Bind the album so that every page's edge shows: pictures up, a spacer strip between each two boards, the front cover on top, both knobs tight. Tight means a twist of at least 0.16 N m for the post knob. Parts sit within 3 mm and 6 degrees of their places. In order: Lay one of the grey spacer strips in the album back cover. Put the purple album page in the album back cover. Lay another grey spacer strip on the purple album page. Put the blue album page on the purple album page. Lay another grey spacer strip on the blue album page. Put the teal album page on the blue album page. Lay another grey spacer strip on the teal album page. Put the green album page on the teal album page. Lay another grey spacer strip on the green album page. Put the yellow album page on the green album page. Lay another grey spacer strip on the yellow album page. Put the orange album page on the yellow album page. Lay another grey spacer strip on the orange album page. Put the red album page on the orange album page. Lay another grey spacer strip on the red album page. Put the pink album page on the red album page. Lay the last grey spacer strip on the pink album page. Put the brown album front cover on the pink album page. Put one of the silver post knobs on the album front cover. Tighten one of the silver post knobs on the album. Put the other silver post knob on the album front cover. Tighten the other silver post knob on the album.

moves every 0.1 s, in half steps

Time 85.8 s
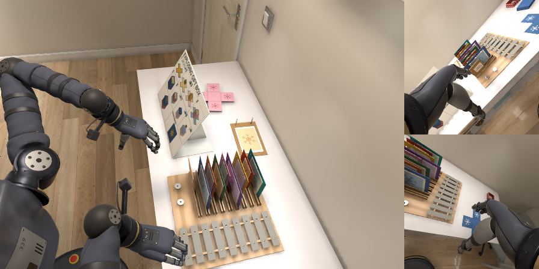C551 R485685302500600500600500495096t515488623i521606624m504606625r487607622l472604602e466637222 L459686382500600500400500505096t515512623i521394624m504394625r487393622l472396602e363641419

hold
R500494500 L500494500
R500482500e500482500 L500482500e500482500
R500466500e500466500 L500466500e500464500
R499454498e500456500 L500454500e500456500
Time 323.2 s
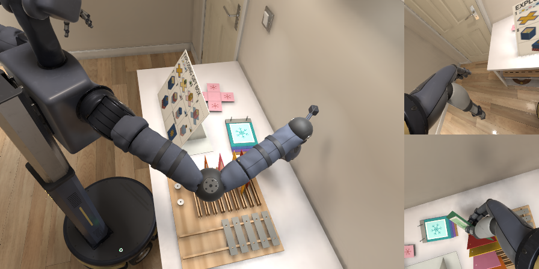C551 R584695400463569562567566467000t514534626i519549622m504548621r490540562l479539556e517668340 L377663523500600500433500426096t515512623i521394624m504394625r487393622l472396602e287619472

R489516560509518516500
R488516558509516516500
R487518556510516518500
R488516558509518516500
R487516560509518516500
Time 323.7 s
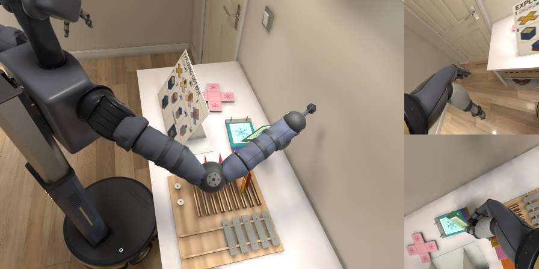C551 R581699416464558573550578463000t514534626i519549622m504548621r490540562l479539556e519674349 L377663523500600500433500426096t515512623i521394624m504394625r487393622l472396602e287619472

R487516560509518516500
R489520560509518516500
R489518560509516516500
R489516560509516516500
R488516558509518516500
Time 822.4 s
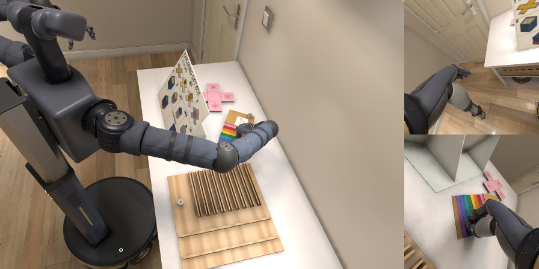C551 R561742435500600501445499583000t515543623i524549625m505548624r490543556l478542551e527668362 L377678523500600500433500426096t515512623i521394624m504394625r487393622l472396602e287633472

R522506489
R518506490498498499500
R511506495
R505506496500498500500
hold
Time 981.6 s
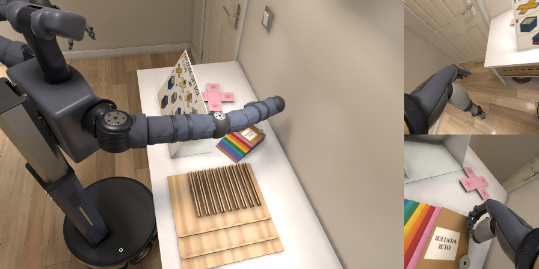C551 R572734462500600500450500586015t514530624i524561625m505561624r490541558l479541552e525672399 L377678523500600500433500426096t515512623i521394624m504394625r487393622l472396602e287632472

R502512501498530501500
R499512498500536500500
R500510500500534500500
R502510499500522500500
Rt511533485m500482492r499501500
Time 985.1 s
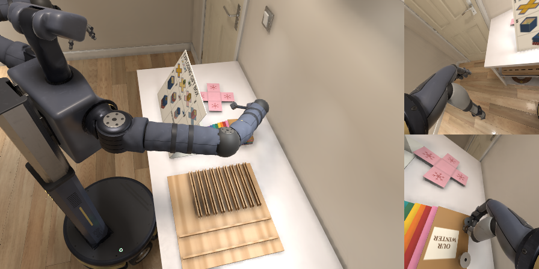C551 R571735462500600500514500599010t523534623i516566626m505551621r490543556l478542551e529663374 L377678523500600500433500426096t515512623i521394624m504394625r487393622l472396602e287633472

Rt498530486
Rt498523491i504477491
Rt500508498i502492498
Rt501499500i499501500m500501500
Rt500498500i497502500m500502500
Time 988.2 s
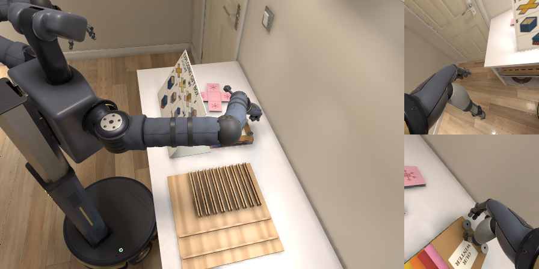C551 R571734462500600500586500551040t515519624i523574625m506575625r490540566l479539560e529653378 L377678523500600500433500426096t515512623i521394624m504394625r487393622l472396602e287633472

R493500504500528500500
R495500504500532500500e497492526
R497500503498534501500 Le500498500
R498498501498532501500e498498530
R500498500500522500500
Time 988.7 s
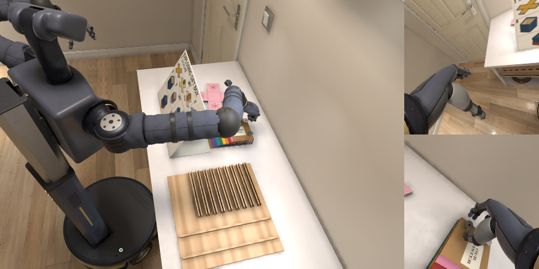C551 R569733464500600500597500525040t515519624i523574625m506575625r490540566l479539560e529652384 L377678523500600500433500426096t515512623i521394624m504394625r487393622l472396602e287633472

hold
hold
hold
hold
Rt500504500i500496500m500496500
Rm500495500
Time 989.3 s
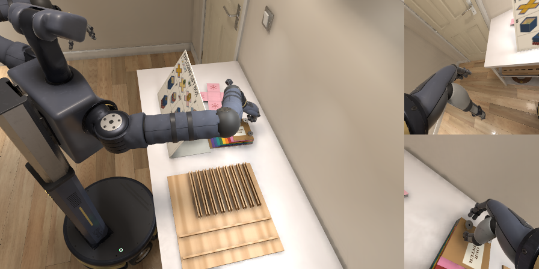C551 R569734463500600500598500522039t515520624i523573625m506574625r490540566l479539560e529653385 L377678523500600500433500426096t515512623i521394624m504394625r487393622l472396602e287634472

Rt500504500i500496500m500495500
Rt500504500i500496500m500495500
Ri500496500m500495500
Rt500504500i500496500m500495500
Rt500504500i500496500m500495500
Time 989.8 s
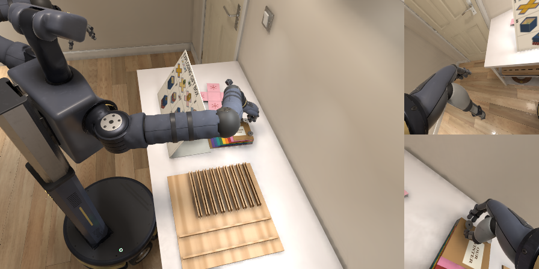C551 R569734463500600500598500522026t515526624i523567625m506565625r490540566l479539560e529653385 L377678523500600500433500426096t515512623i521394624m504394625r487393622l472396602e287634472

Ri500496500m500495500
Rt499499500i500496500m500495500
R500500500i500495500m500499500
Ri500495500m500500499
Rt500508499i500497499m500495498
Rt502522494i499492497m499489496r500500497l500500498
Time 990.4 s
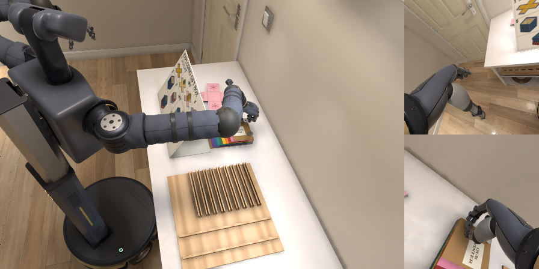C551 R570733463500600500598500522021t515526624i524561626m506562625r490540566l479539560e529653385 L377678523500600500433500426096t515512623i521394624m504394625r487393622l472396602e287634472

Rt503528490i498488495m499486494l501500497
R498500501500498500500r500500497
R504500505500488500500t503526491i498486495m500485494r500500497l501501497
R507500510500478500500m500485493r500500497
R507500510500474500500r500500497l500500498
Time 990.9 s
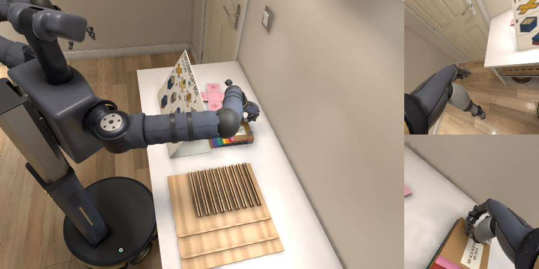C551 R570733464500600500595500530016t515529624i525560625m507559625r490540562l479540555e529653384 L377678523500600500433500426096t515512623i521394624m504394625r487393622l472396602e287634472

R505502509500472500500t503528489m499486493r500500497l500500498
R505502509500472500500t504529489i496486494l500500498
R503502510502474499500t504532487i496484493m498485492r500501497l500501498
R500508508500474500500i498489495
R501508510500472500500t504526488m499487493l500501499
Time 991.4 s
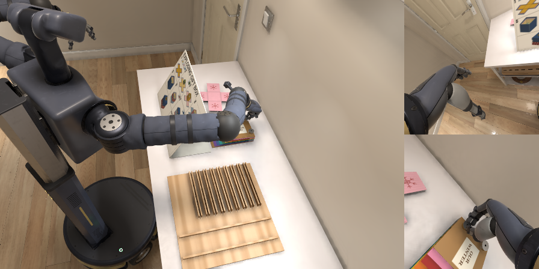C551 R571733467500600500585500552005t516536623i523556624m505555624r490541558l479540552e529654382 L377678523500600500433500426096t515512623i521394624m504394625r487393622l472396602e287634472

R501508510500472500500t503527487i498488495r500501499l500501499e499498498
R500508508500472500500t502528486m501488494
R500508508500472500500
R500508508500474500500t501528486i498486494m500488493r500501499
R499510504500482500500
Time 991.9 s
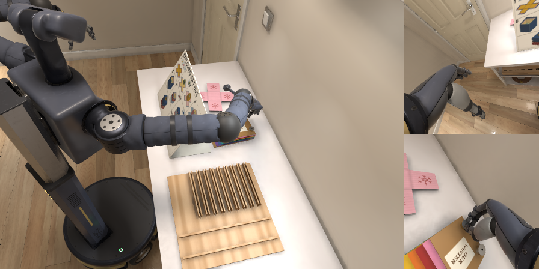C551 R571732469500600501570499572004t520536623i524557624m507553623r490542557l478541551e529654381 L377678523500600500433500426096t515512623i521394624m504394625r487393622l472396602e287634472

hold
Rm500495497r499501499
R499510498
R499510498496500501500i496485494m500501501
hold
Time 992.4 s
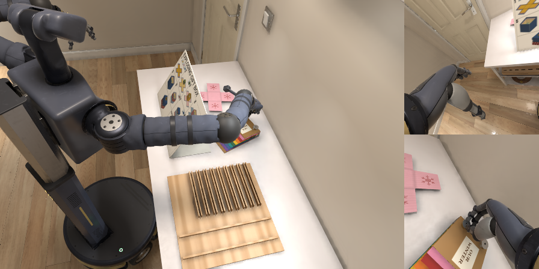C551 R571732470501600501567498574000t517539622i524558624m506543617r489543556l478541551e529654381 L377678523500600500433500426096t515512623i521394624m504394625r487393622l472396602e287634472

hold
R501502496t503525488
R502496493t502516493i499492497m500508503r500499502l500500501 L504500501
R503494495t499489503i500509501m501519506r500499504l501499503
R500490500498502501500t498471506i502519502m501523506r501497507l501498507
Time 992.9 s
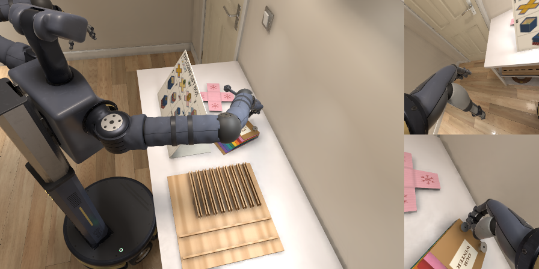C551 R571732469500600500567500574000t517548619i523557624m505550620r490542558l478541552e529654380 L377678523500600500433500426096t515512623i521394624m504394625r487393622l472396602e287634472

R497492503500514500500t498470506i501516502m501525506r500498508
R493496506500526500500t499481503i500511501m500515502r500499505 L498500501
R492502509500534500500r500500502l500500502
R494504508500538500500t500498500r500500501e498492528
R495508506500538500500
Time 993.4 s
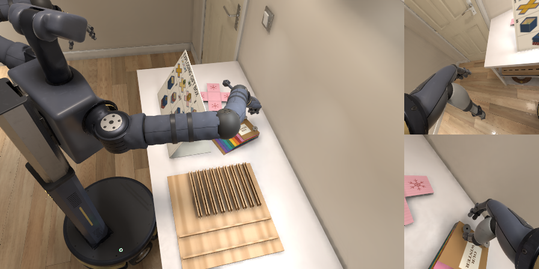C551 R570731471500600500583500556042t515518625i523575626m506575625r490540565l479539559e529652384 L377678523500600500433500426096t515512623i521394624m504394625r487393622l472396602e287633472

R498510501500534500500
R500512500500522500500
R502512499
R500510500
R500506500
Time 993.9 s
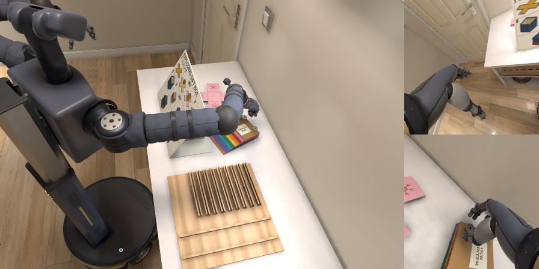C551 R570734471500600500591500541042t515518625i523575626m506575625r490540566l479539559e528653388 L377678523500600500433500426096t515512623i521394624m504394625r487393622l472396602e287633472

hold
hold
hold
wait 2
R496500495
R495500491
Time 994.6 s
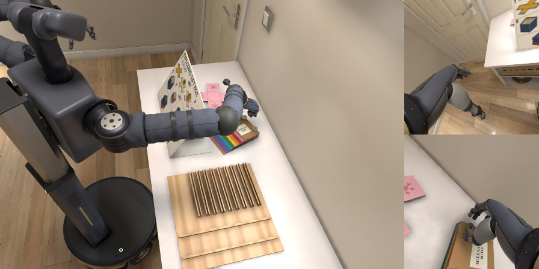C551 R570734470500600500591500542042t515518625i523575626m506575625r490540566l479539559e528654388 L377678523500600500433500426096t515512623i521394624m504394625r487393622l472396602e287633472

R493500490
R493498492
R496498495
hold
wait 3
Rt500506500i500494500m500495500
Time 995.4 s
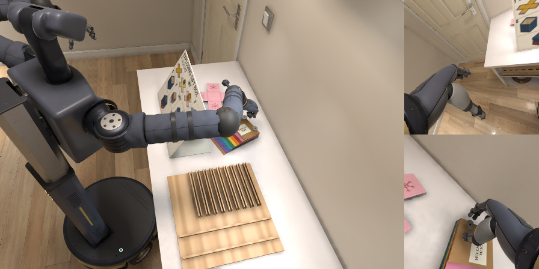C551 R568734469500600500591500542042t515518625i523575626m506575625r490540566l479539559e529653386 L377678523500600500433500426096t515512623i521394624m504394625r487393622l472396602e287633472

hold
Rt500506500i500494500m500495500
Rt500505500i500494500m500495500
Rt500504500i500494500m500495500
Rt499504500i500494500m500495500
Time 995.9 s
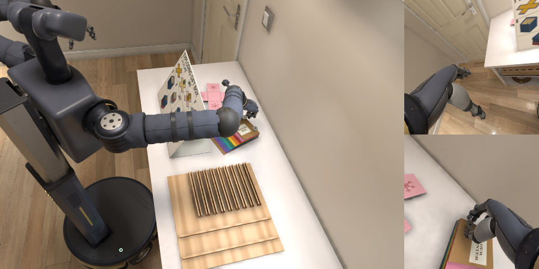C551 R568734469500600500591500542025t516526625i523565626m506567625r490540566l479539559e529653386 L377678523500600500433500426096t515512623i521394624m504394625r487393622l472396602e287633472

Rt499505500i500494500m500495500
Rt500505500i500494500m500495500
Rt500501500i500498500m500499500
Rt501507498i499496498m500497498
Rt501514496i499493497m500494497r500500497l500500498
Rt502518494i499490496m500492496
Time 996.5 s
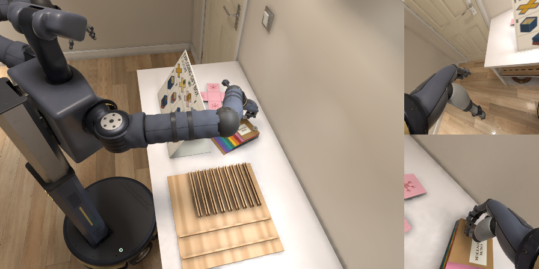C551 R568734469500600500591500542018t515530625i524561626m506563625r490540564l479539558e529653386 L377678523500600500433500426096t515512623i521394624m504394625r487393622l472396602e287633472

Rr500500497l501500497
Rt501517494i498490497m500492497r500500497
Rl501501498
Rt501517495r500500497l500500498
R500500500500494500500
R498498501500482500500r500501497l500500498
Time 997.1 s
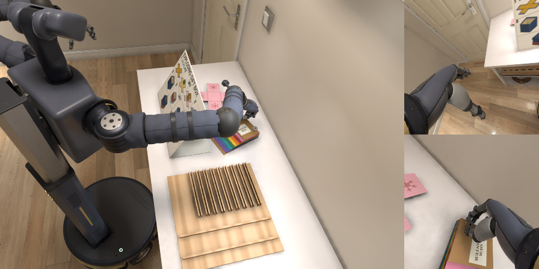C551 R568734469500600500590500545017t516530624i524560626m506563625r490540559l479540554e529653386 L377678523500600500433500426096t515512623i521394624m504394625r487393622l472396602e287633472

R498498501500474500500
R496498501500472500500e500494487
R498500501500472500500r500501498l500501498
R496500501500472500500
R498500501500472500500t497518495r500501499
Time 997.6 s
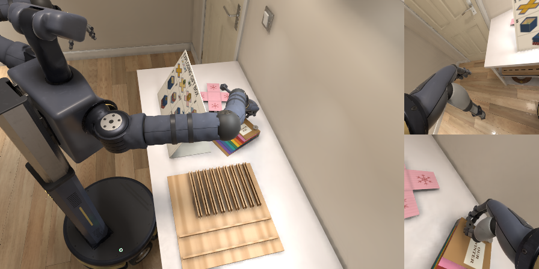C551 R568734469500600500575500566017t518530624i524561626m506562625r490541556l478541551e529653382 L377678523500600500433500426096t515512623i521394624m504394625r487393622l472396602e287633472

R498500501500470500500
R498500501500470500500r500502499l500501499
R498500499500472500500
R496500499500472500500
R496500501500472500500
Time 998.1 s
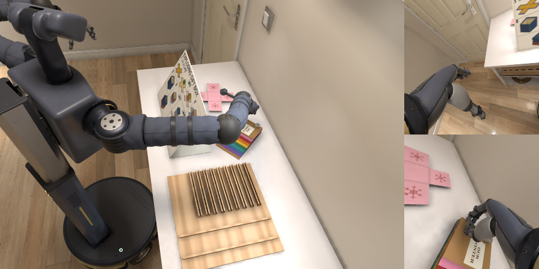C551 R567734469500600500556500583017t518530625i524561626m506562625r490543556l478542550e529654379 L377678523500600500433500426096t515512623i521394624m504394625r487393622l472396602e287633472

R496500501500470500500t496518494m500494498e501508496
R498500501500470500500
R498500501502478499500
R499500498502488499500
hold
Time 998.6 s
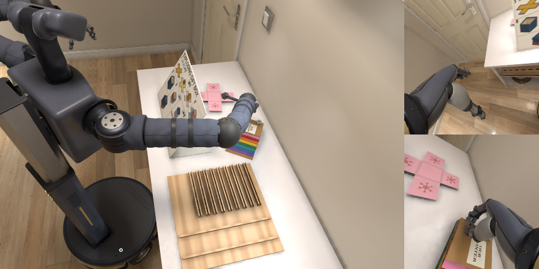C551 R566734469501600501540499592017t516530625i524561626m506563625r490543556l478542550e529657378 L377678523500600500433500426096t515512623i521394624m504394625r487393622l472396602e287633472

hold
hold
R498500499498488501500
R495500497498476501500
R494498495500472500500
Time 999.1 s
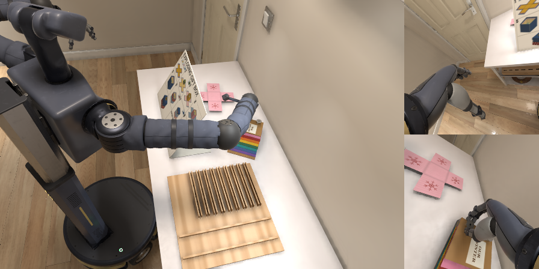C551 R566734469500600500529500596017t516530625i524561626m506563625r490543556l478542550e529658378 L377678523500600500433500426096t515512623i521394624m504394625r487393622l472396602e287633472

R493498496500472500500
R493498496500472500500
R493498496501472502500
R493498496501470502500
R493500498500470500500
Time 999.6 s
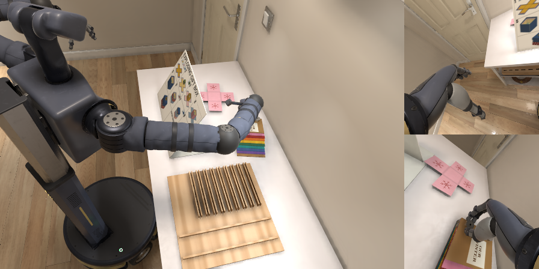C551 R564734468500600500504500600017t516530625i524561626m506563625r490543556l478542550e529664377 L377678523500600500433500426096t515512623i521394624m504394625r487393622l472396602e287633472

R495500497500472500500
R493500498500472500500
R493500498500472500500e500506515
R493500496500470500500
R494500495500470500500
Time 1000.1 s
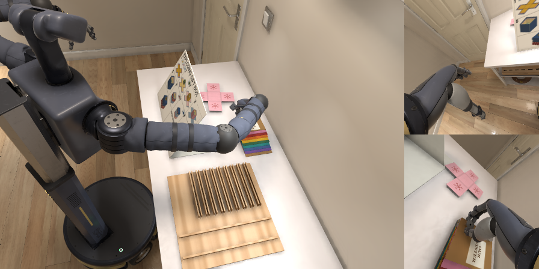C551 R562734467500600500478500597017t516530625i524561626m506563625r490543556l478542550e529666380 L377678523500600500433500426096t515512623i521394624m504394625r487393622l472396602e287634472

R493500498500474500500
R496500499500484500500
hold
Rt497517494
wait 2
R500500494
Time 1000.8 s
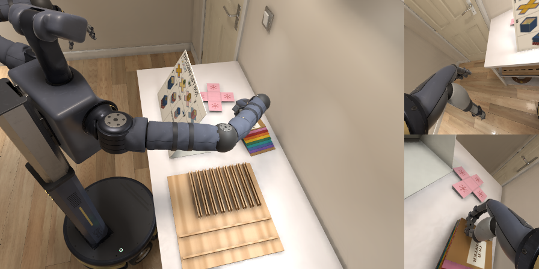C551 R561734467500600500469500595017t515530624i524561626m506563625r490543556l478542550e529668382 L377678523500600500433500426096t515512623i521394624m504394625r487393622l472396602e287634472

R501500489
R503500482
R501500477
R502500472
R502500472t500517495i499492498m499491497
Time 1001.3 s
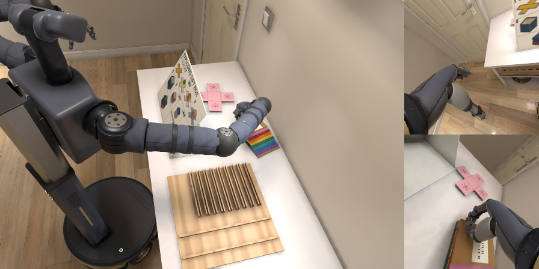C551 R562734461500600501469500595016t512530624i524560626m507564625r490543556l478542550e529668377 L377678523500600500433500426096t515512623i521394624m504394625r487393622l472396602e287634472

R502500472
R504500470t503517495m499490496
R504500472
R505500474
R501502477
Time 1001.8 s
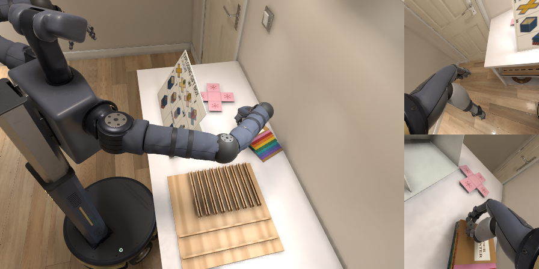C551 R563734454500600501468499595016t511530624i524559626m506564626r490543556l478542550e529667371 L377678523500600500433500426096t515512623i521394624m504394625r487393622l472396602e287634472

R500502479t505517495i498493497e500492487
R500500485
R502500491
R501500496t506517495
hold
hold
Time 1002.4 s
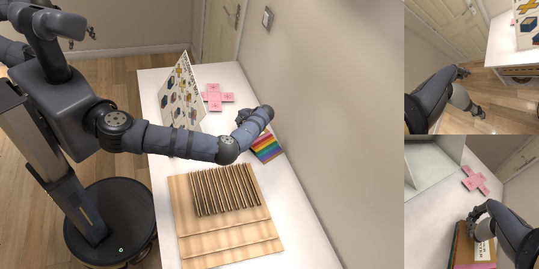C551 R563734452500600500468500595016t512530624i524559625m506564625r490543556l478542550e528666368 L377678523500600500433500426096t515512623i521394624m504394625r487393622l472396602e287633472

hold
Rt507518495
R500500500500506500500t508527490i498489496m500485494r499500501l500500501
R499502498500516500500t509536484i497484493m499481491
R498502499500522500500t508536483i497483493m499480490
R498502501500524500500t509537483i497483493m499479490
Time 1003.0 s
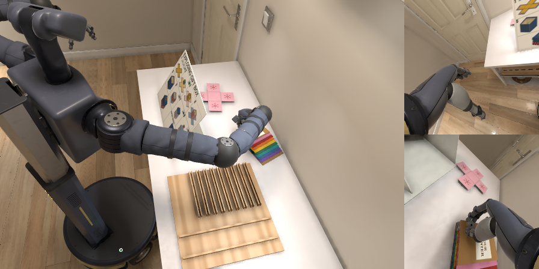C551 R563734451500600500479500598014t513531624i524557625m506564625r489543557l478542551e528666366 L377678523500600500433500426096t515512623i521394624m504394625r487393622l472396602e287633472

R498502501500526500500r500500499
R498502501500526500500 L500500500
R498504499498526501500
R498504499500526500500
R498502499500520500500t512537482i496486494m498478489
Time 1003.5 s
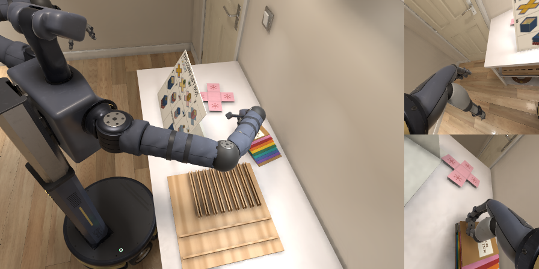C551 R562734451501600501502499600014t511531624i524555624m507564625r490543556l478542551e528664361 L377678523500600500433500426096t515512623i521394624m504394625r487393622l472396602e287633472

hold
hold
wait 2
Rt506520493i498492497m498489495
R502500501t500499500i500499500m500499500
Rt500499500i500501500m500501500
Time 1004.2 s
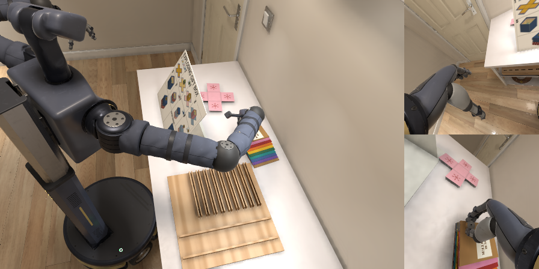C551 R562734451500600500504500600017t512529624i524557625m508564626r490543556l478542551e528663361 L377678523500600500433500426096t515512623i521394624m504394625r487393622l472396602e287633472

R502498499t500498500i500503500m501503500
Rt501498500i500504500m500504500
R502498499500498500500t501494500i501511500m500508500r500499502l500500501
R502500501500486500500t502489500i500517500m499511500r500500504l501497503
R502500501500474500500t502492500i499514500m499506500r500499504l501499503
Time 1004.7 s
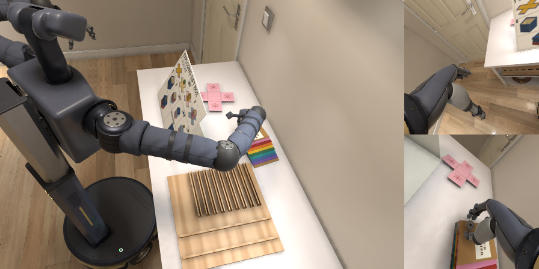C551 R563734451500600500497500600039t514520624i525572625m507575626r490542559l478540553e528664361 L377678523500600500433500426096t515512623i521394624m504394625r487393622l472396602e287633472

R504500501500468500500i499507500r500498506l501498505
R504500501500466500500e505508530
R505500503500466500500r500500503l500499504
R503502503500466500500r500500502
R502502501500466500500r500500502
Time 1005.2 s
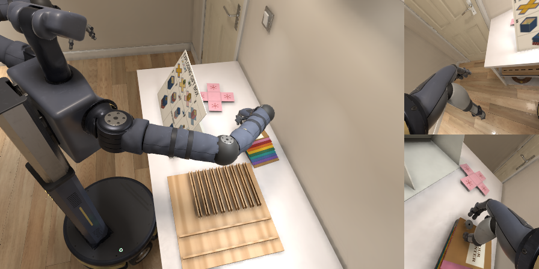C551 R564734452500600500466500594043t515518624i524576625m507575626r490541564l478539559e528667369 L377678523500600500433500426096t515512623i521394624m504394625r487393622l472396602e287633472

R500500500500468500500l501500501
R500500500500480500500
hold
R500498500
hold
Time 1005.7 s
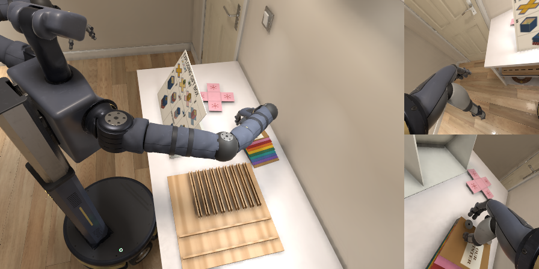C551 R564734452500600501455500589043t515518624i524576625m507575626r490541566l479539559e529668373 L377678523500600500433500426096t515512623i521394624m504394625r487393622l472396602e287633472

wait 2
R499500498t500505500i500495500m499494500
R497500497
Rt500505500i500495500m500494500
Rt500504500i500495500m500494500
Rt500504500i500495500m500494500
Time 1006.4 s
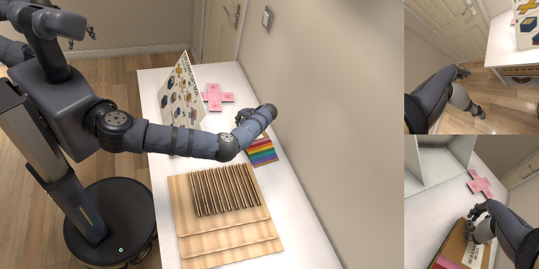C551 R563734451500600501456500590031t515523624i524570625m506568626r490541566l479539559e529668372 L377678523500600500433500426096t515512623i521394624m504394625r487393622l472396602e287633472

Rt500504500i500495500m500494500
R500502500498510501500t500504500i500495500m500494500
R500502500500522500500t500505500i500495500m500494500
R499502498500528500500t501500500i500495500m500499500
R499502498500530500500i500494500m500500499e501488475
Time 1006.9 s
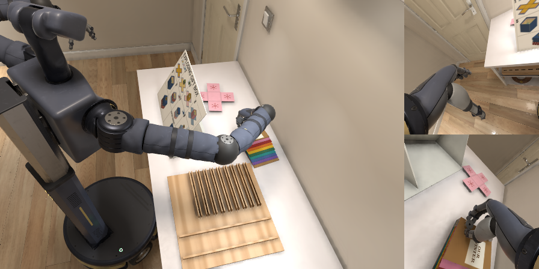C551 R563735452500600500468500595020t514527625i524562626m506562627r490541566l479539559e528667369 L377678523500600500433500426096t515512623i521394624m504394625r487393622l472396602e287633472

R501502498500528500500t501509498i499496499m500494497
R501502498500526500500t502524492i498491496m499487494r500500498l500501498
R502500499500516500500t503535486i497487494m499482492r500500497l500500497
Rt503528490i498490496m499485494
Rm499484493r500500497l501500498
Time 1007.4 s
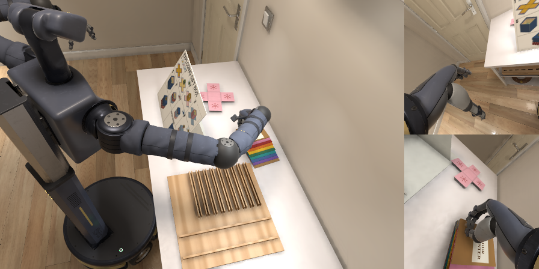C551 R564735451500600500485500599017t514529624i524560625m506562626r490541563l479539557e528665365 L377678523500600500433500426096t515512623i521394624m504394625r487393622l472396602e287633472

Rt504530489i498488496m499482492r500500497l501501498
Rt505533486i497486495m499481491l501501498
Rt504532487i497487495r500501497l500500498
R500500500500502500500t503526490i498490496m500484493l500500498
R498500501500512500500i498489496m502487494r500501497l500500498
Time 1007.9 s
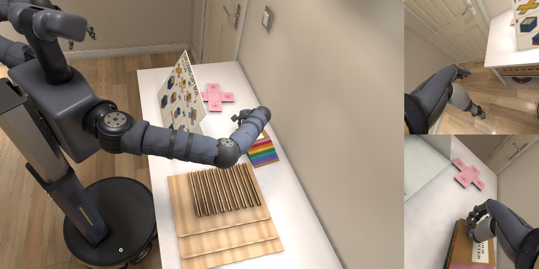C551 R564735451500600500485500599015t515530624i523560625m504559625r490541559l479540554e528665365 L377678523500600500433500426096t515512623i521394624m504394625r487393622l472396602e287633472

R498500499500522500500r500501497l500501498
R498500499500528500500t503528489i498488495m500486493
R498500499500528500500t503526490r500501498l500501499
R500500500500516500500t505527490m500484492l500501499
R500500500500506500500t507530488i497487495m500482491
